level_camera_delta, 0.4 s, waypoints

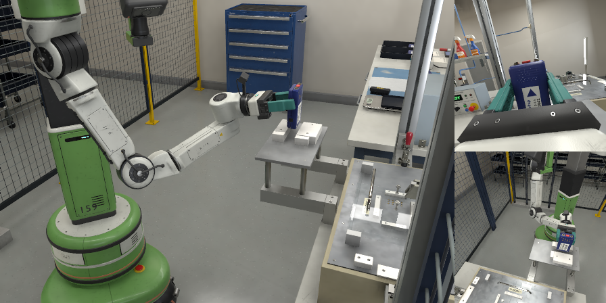R 182 404 1092, 91 -21 -36, -37 -1 -93, 66. Camera 515, -1 46 89, 100 2 0

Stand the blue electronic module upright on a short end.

R500506500500500500490
